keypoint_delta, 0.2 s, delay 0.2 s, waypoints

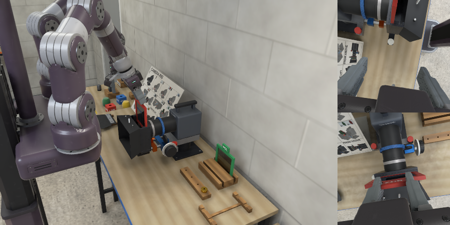R -117 501 1074, 34 92 17, 45 0 -90, 43. L -204 518 1217, 15 94 -31, -90 0 -43, 94. Base. Camera 823, 0 47 88, 100 -1 0

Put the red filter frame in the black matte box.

R500550500507500488493500512 L501500500499500500499500499 B500500500
